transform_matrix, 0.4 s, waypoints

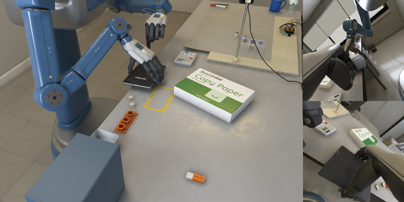R 419 -41 775, 1 0 -100, 100 -2 1, 136, tips 22 -16 174, 30 157 171, 5 153 175, -18 155 171, -40 149 145. L 374 139 840, 6 -50 -86, -9 86 -50, 0, tips 30 -62 114, 24 -67 177, 9 -62 106, -14 -57 94, -31 -55 85. Camera 883 -1107 1529, -29 73 -62, 93 36 -1
right matrix: 0.016 1.000 0.009 0.419 1.000 -0.016 -0.003 -0.041 -0.003 0.009 -1.000 0.775; gripper: 0.136; thumb: 0.022 -0.016 0.174; index: 0.030 0.157 0.171; middle: 0.005 0.153 0.175; ring: -0.018 0.155 0.171; little: -0.040 0.149 0.145
left matrix: -0.994 -0.088 0.058 0.374 -0.105 0.860 -0.500 0.139 -0.006 -0.503 -0.864 0.840; gripper: 0.000; thumb: 0.030 -0.062 0.114; index: 0.024 -0.067 0.177; middle: 0.009 -0.062 0.106; ring: -0.014 -0.057 0.094; little: -0.031 -0.055 0.085

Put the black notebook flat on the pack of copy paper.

right matrix: 0.018 0.999 -0.028 0.440 1.000 -0.018 0.002 -0.039 0.001 -0.028 -1.000 0.787; gripper: 0.135; thumb: 0.019 0.005 0.178; index: 0.030 0.148 0.174; middle: 0.005 0.145 0.177; ring: -0.018 0.148 0.172; little: -0.040 0.150 0.144
left matrix: -0.957 -0.257 0.132 0.405 -0.289 0.858 -0.425 0.181 -0.004 -0.445 -0.896 0.852; thumb: 0.031 -0.063 0.114; index: 0.024 -0.068 0.177; ring: -0.014 -0.056 0.094
